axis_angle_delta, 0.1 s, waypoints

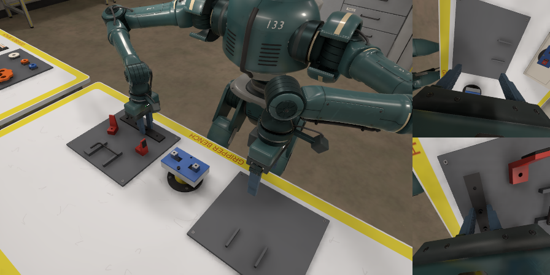R 360 -238 827, 1 1 -100, 100 0 1, 25. L 429 225 982, 1 0 -100, 100 0 1, 85. Base. Camera 825 345 1459, -60 -42 -68, -59 80 3

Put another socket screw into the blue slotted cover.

right position: -0.1 -0.3 0.1
left position: 0.0 0.0 0.0
base: 0.0 0.0 0.0
